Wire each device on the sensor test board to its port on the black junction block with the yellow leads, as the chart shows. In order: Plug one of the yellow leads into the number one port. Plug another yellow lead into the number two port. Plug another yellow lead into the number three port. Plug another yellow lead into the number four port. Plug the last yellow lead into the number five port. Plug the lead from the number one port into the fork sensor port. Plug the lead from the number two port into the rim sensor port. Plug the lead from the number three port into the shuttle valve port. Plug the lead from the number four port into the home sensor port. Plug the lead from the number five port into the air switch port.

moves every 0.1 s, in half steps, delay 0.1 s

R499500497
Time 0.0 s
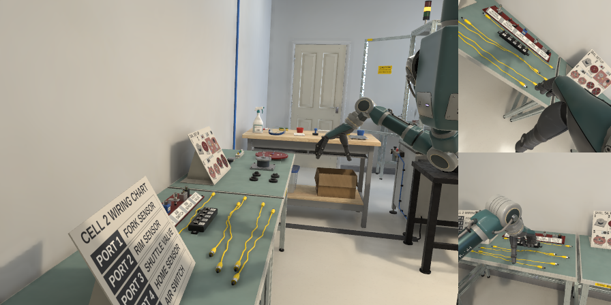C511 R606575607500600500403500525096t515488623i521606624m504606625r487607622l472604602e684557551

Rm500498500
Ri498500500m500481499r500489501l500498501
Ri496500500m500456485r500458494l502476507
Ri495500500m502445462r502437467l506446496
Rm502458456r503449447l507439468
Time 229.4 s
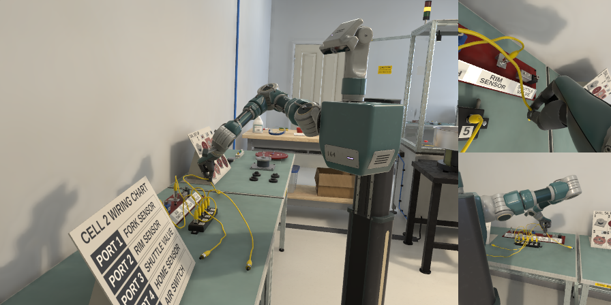C511 R482608631515597521419500559000t514541624i517551626m507545563r490543556l478542551e548520659

R494510491
hold
hold
hold
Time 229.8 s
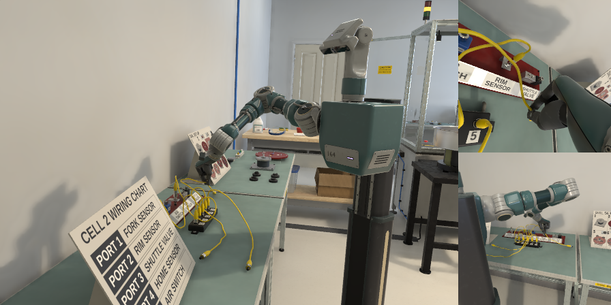C511 R481610630516597521420500560000t514541624i517551626m507545563r490543556l478542551e544523658

hold
hold
hold
hold
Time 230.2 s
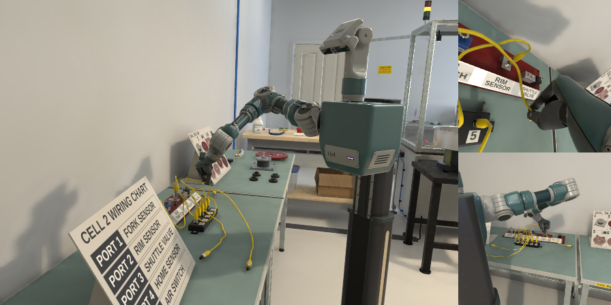C511 R481610630516597521420500559000t514541624i517551626m507545563r490543556l478542551e544523658

hold
hold
hold
hold
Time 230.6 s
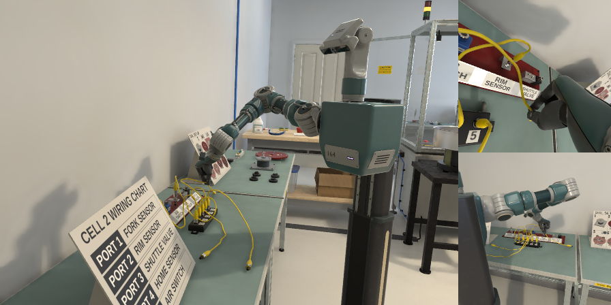C511 R481610630516597521420500559000t514541624i517551626m507545563r490543556l478542551e544523658

hold
hold
hold
hold
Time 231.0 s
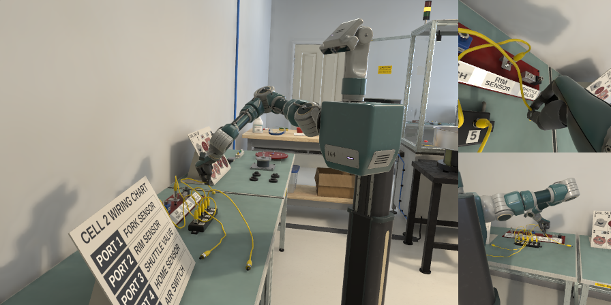C511 R481610630516597521420500559000t514541624i517551626m507545563r490543556l478542551e544523658

hold
hold
hold
hold
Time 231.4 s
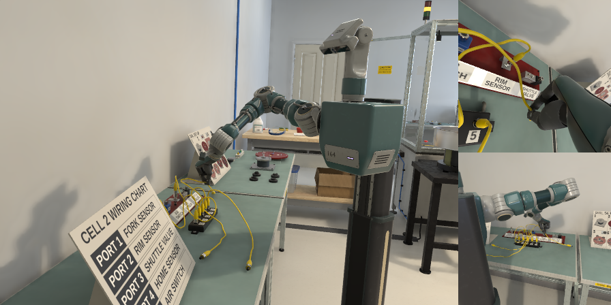C511 R481610630516597521420500559000t514541624i517551626m507545563r490543556l478542551e544523658

hold
hold
hold
hold
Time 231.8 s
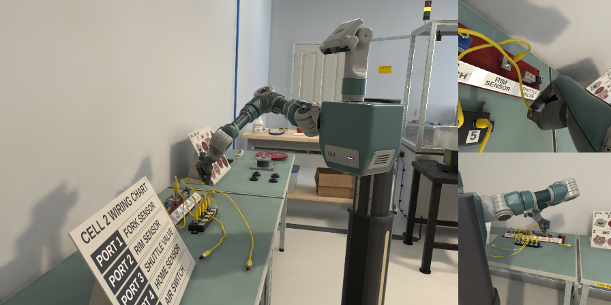C511 R481610630516597521420500559000t514541624i517551626m507545563r490543556l478542551e544523658

hold
hold
hold
hold
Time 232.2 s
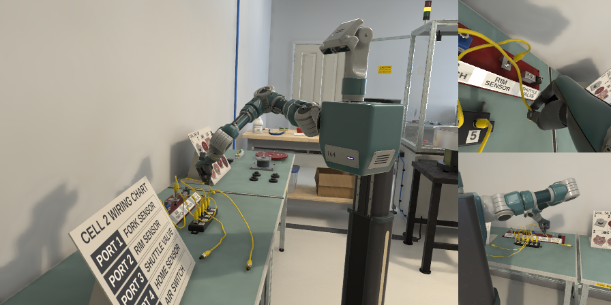C511 R481610630516597521420500559000t514541624i517551626m507545563r490543556l478542551e544523658

hold
hold
hold
hold
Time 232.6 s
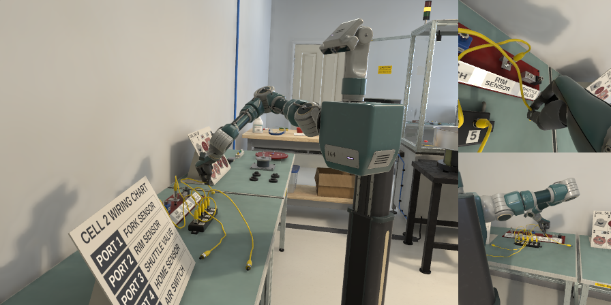C511 R481610630516597521420500559000t514541624i517551626m507545563r490543556l478542551e544523658

hold
hold
hold
hold
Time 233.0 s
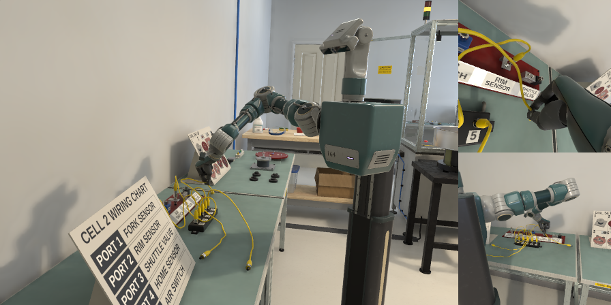C511 R481610630516597521420500559000t514541624i517551626m507545563r490543556l478542551e544523658

hold
hold
R503500499
R503508499t505532483i507467481m500500501r500499501l500500501
R503514499t503513493i503487493m500499505r500500503l501498503
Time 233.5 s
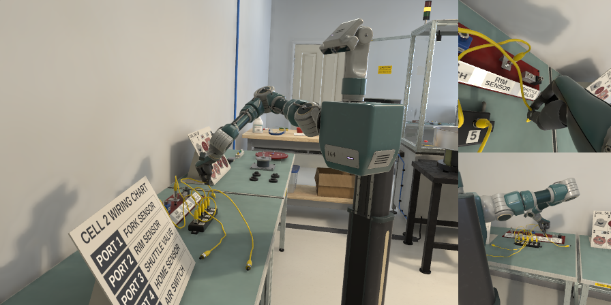C511 R481610630516597521420500559000t514541624i517551626m507545563r490543556l478542551e544523658

R501520498t501492499i499509499m500499509r500498508l501497505
R501520498t500486500i498516500m500501507r500498508l501498507
R501516498t499484501i496518500m500500506r500498506
R503510499m500500502r500499503
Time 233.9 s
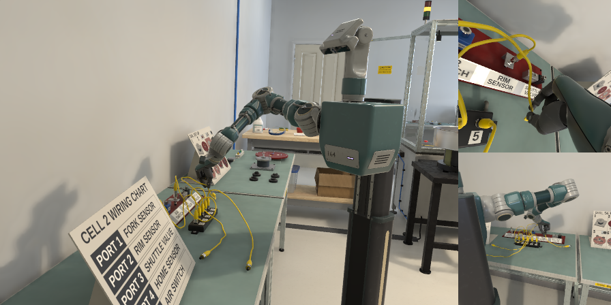C511 R481614630516597521420500559000t515538623i518555625m507544570r490542561l479539555e542524658

Rt500497500i499503500l500500502
R503494499t500501500m499500501r500500501
R502476497
R502458497i500499500
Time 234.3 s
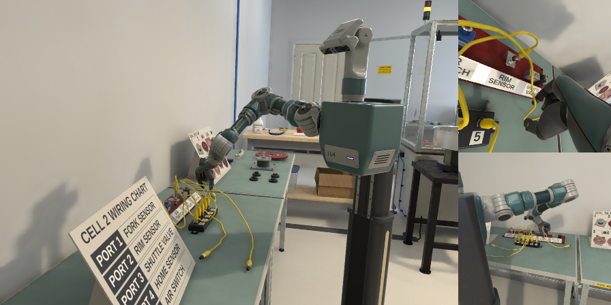C511 R481615630516597521420500559016t515525624i515569625m506544573r490540566l479539559e542524658

R503438499i500499500m500500501e530486512
R503424499
R503426499
R503440499
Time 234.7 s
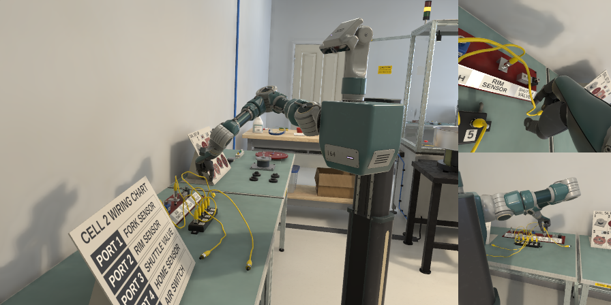C511 R481604630515597521420500559015t515526624i515568625m506544574r490540566l479539560e547521659

R501464498
hold
R501498498
hold
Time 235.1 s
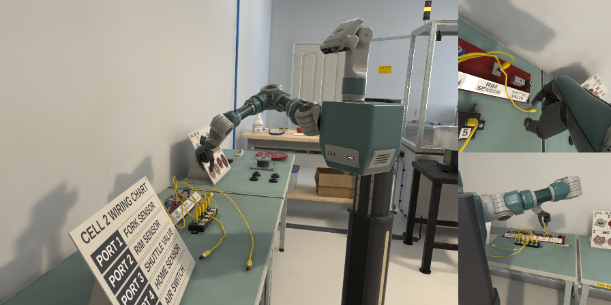C511 R481595630516597521420500559015t515526624i515568625m506544574r490540566l479539560e550520660

hold
hold
R501500498
hold
hold
R501500498
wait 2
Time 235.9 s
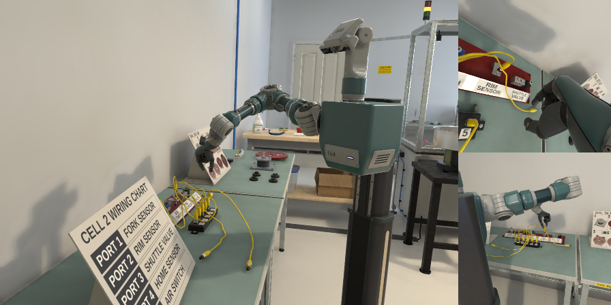C511 R481596630516597521420500560015t515526624i515568625m506544574r490540566l479539560e550520660

R502484515504496498500t500502500i500498500
R504468538508488495500t501509498i501491498m500500498r500500498l500500498
R508450569515476491500t500503499i500497499m500499500r500499500l500500499
R509448594526464486500t500499500i500501500m500500501r500500501l500500501
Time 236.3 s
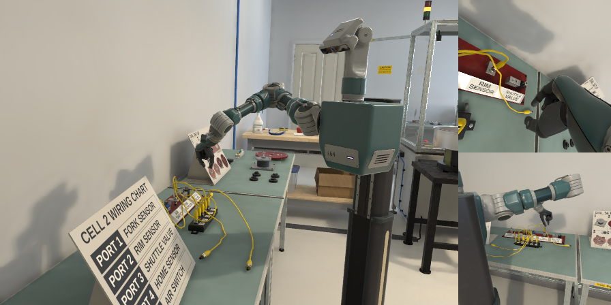C511 R481592635517595526416500555007t516531623i516563624m506544573r490540565l479539559e553518661

R510472611539452484500m500500501r500500501l500500501
R512512615543446485500
R512562600538454489500
R509604582528466494500
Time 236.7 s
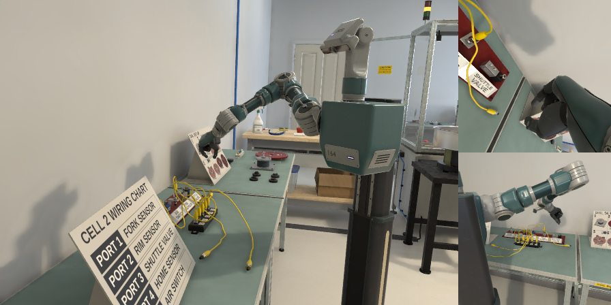C511 R482589660513582555403500523012t515528624i516566625m506544574r490540566l478539560e564507660

R506630561518476497500
R505634548514484500500
R506624532512488500500
R506610520509490501500
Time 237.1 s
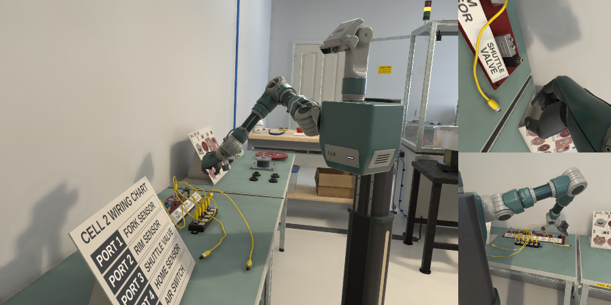C511 R483614673505574567400500508012t515528624i516566625m506544574r490540566l478539560e557513661

R504586509507492500500
R502560501504494500500
R502532497
hold
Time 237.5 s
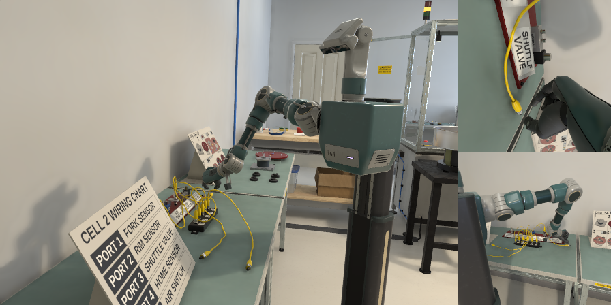C511 R483631675502571571400500502012t515528624i516566625m506544574r490540566l478539560e547523660

R501498498500500500500
R501498498
hold
R501502498
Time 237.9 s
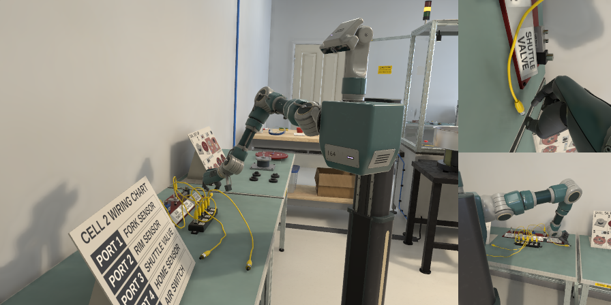C511 R483631675502571571400500502012t515528624i516566625m506544574r490540566l478539560e546524659

R501502498
R499504497
R499506497
R499510497
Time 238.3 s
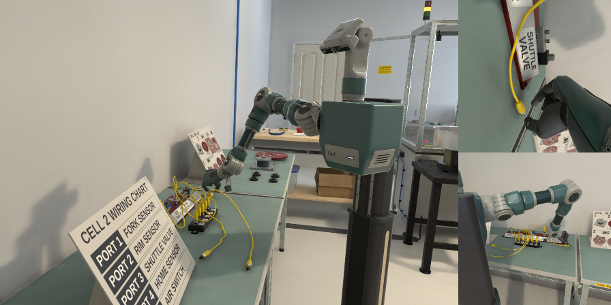C511 R483632675502571571400500502012t515528624i516566625m506544574r490540566l478539560e545524659

R501510498
R501510498
R501510498
R501510498
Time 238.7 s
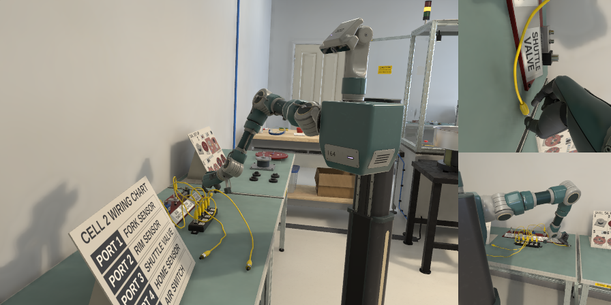C511 R483634675502571571400500502012t515528624i516566625m506544574r490540566l478539560e544526659

R501510498
R501508498
R501508498
R503508499
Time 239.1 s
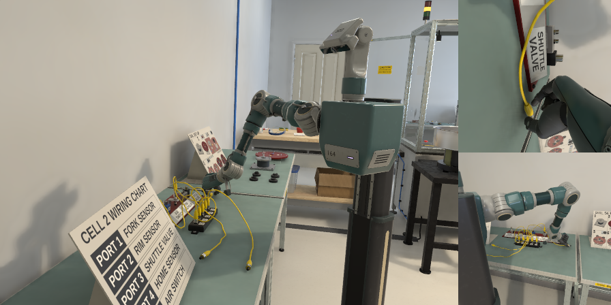C511 R483637675502571571400500502012t515528624i516566625m506544574r490540566l478539560e542527658

R503508499
R501506498
R501498498t500503500i500498500
Rt501509498i501492498m500500497r500500497l501500498
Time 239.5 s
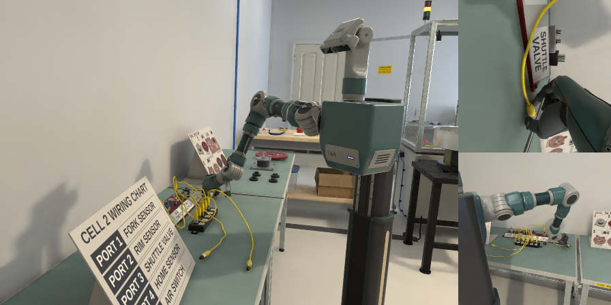C511 R483638675501571571400500502012t514528624i515566625m506544574r490540566l478539560e541528658

Rt502515496i502486496
Ri502488496m500500497r500500497l501500497
Rm500500497r500500497
Rm500500497r500500497l501500497
